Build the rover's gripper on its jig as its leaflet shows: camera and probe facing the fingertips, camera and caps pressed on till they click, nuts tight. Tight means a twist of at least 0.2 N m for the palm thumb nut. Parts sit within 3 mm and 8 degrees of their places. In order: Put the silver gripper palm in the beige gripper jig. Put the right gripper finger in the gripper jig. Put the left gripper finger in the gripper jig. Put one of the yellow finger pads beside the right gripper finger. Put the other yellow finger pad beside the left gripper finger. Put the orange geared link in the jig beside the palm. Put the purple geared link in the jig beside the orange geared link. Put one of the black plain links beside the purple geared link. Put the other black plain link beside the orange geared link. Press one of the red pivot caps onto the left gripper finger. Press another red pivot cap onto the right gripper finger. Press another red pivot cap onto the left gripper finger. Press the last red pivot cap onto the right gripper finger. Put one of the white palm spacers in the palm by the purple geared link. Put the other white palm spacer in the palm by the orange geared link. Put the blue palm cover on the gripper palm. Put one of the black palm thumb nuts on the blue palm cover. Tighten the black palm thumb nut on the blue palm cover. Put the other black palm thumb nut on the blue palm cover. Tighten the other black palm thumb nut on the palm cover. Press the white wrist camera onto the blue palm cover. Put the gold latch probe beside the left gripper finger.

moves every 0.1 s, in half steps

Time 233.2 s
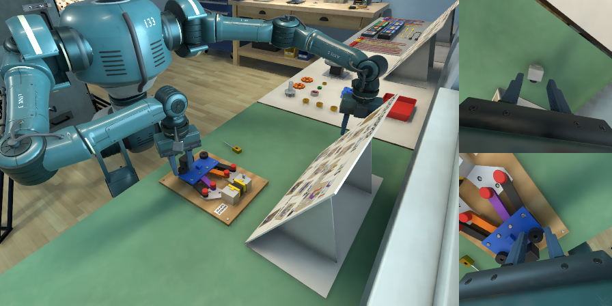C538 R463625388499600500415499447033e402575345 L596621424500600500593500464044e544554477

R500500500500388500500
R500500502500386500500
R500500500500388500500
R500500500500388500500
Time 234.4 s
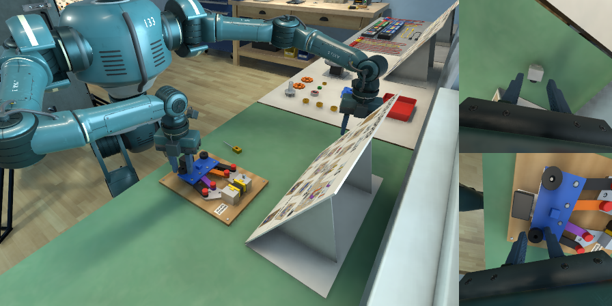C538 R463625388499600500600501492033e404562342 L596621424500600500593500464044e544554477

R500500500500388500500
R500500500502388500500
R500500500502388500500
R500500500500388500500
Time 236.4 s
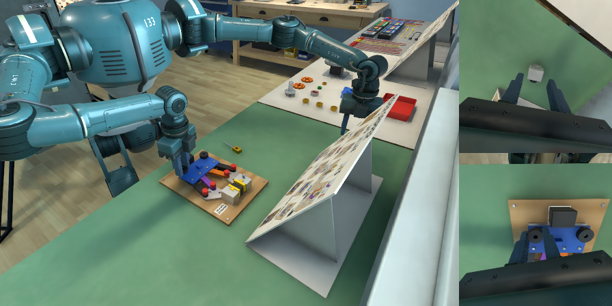C538 R463625388499600500551500586025e405558342 L596621424500600500593500464044e544553477

R500500500500612500500e498504500
R500500500500612500500
R500500500500614500500
R500500500500614500500
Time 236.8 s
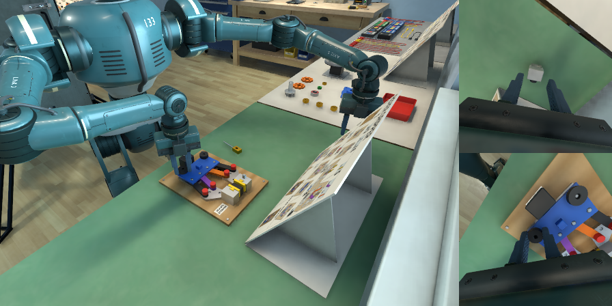C538 R463625388500600500598500520025e404560342 L596621424500600500593500464044e544553477

R500500500500612500500
R500500500500612500500
R500500500500614500500
R500500500500614500500
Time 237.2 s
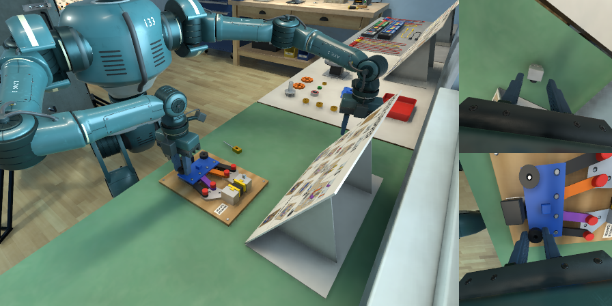C538 R463625388500600500580500440025e404564342 L596621424500600500593500464044e544553477

R500500500500612500500
R500500500500612500500
R500500500500614500500
R500500500500612500500
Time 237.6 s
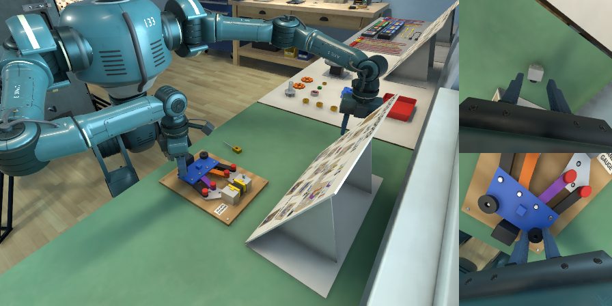C538 R463625388500600500510500400025e403568343 L596621424500600500593500464044e544553477

R500500500502612500500
R500500500502612500500
R500500500500614500500
R500500500500614500500
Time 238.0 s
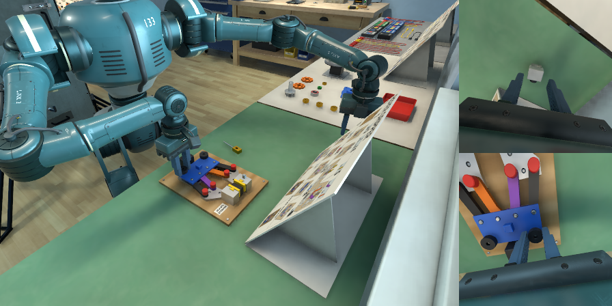C538 R463625388499600500433499426025e402572344 L596621424500600500593500464044e544553477

R500500500502612500500
R500500500500612500500
R500500500500614500500
R500500500500614500500
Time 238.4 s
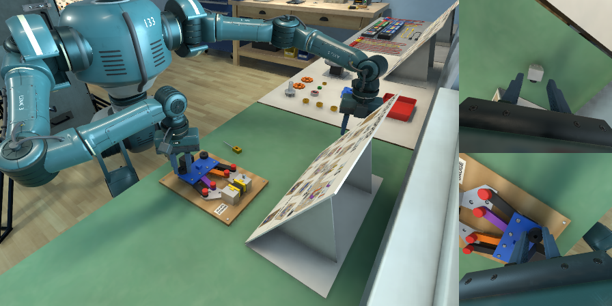C538 R463625388499600500400499500025e401577346 L596621424500600500593500464044e544553477

R500500500500612500500
R500500500500604500515
R500500500500566500508
R500500500500526500500
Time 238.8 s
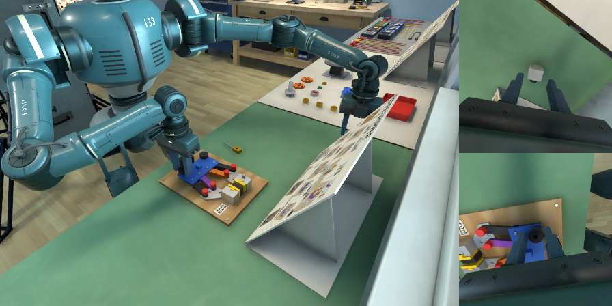C538 R463625388500600500418500557033e401582348 L596621424500600500593500464044e544553477

hold
R500502500500492500500
R500500500500452500500
R500500500500412500500
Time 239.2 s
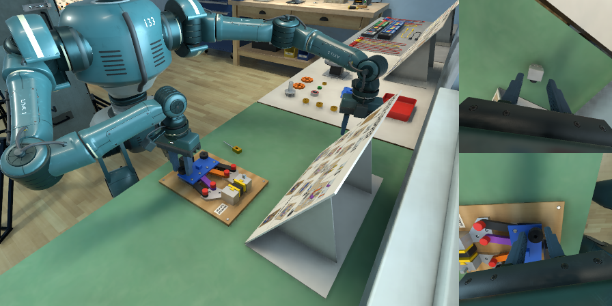C538 R463625388500600500407500537033e401581347 L596621424500600500593500464044e544553477

R500500500500392500500
R500500500500388500500
R500500500500386500500
R500500500500386500500
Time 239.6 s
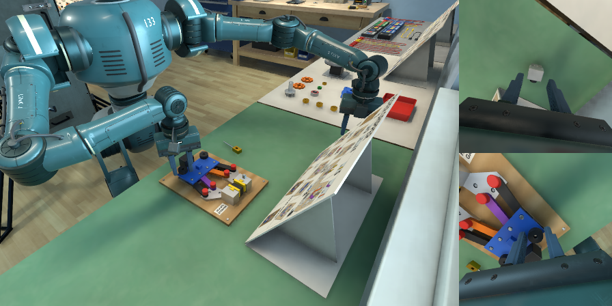C538 R463625388499600500410499456033e402576345 L596621424500600500593500464044e544553477

R500500500500388500500
R500500500500388500500
R500500500500388500500
R500500500500388500500
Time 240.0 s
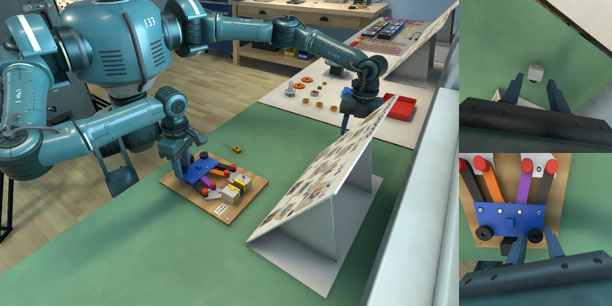C538 R463625388499600500472499404033e402571344 L596621424500600500593500464044e544553477

R500500500500386500500
R500498500500386500500
R500498500502388500500
R500500500502388500500e501476494
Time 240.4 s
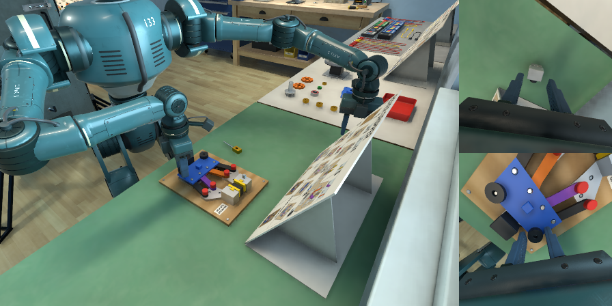C538 R463625388499600500552501415033e403567343 L596621424500600500593500464044e544553477

R500500500500388498500
R500500500500388498500
R500500502500386500500
R500500500500386500500
